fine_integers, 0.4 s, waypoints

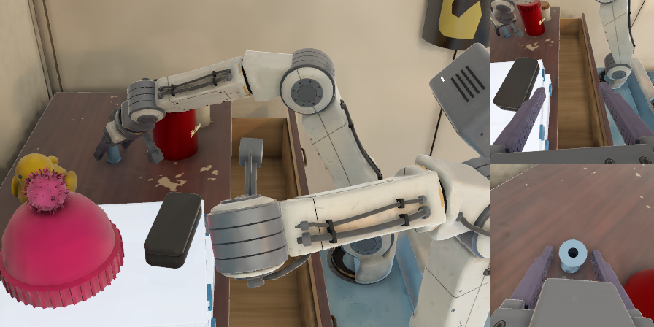R 803 -365 1459, 44 -51 -74, -75 -66 0, 56. L 507 78 1637, -6 -82 -57, -99 0 10, 80. Camera 528 667 2120, -1 -83 -56, -100 1 0
80306,-36534,145906,24423,-11089,9461,5583,50699,7846,163740,16591,-15692,7608,8000

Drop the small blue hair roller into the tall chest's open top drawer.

80347,-36585,145803,24424,-11085,9481,1583,50693,7848,163752,16590,-15692,7607,8000
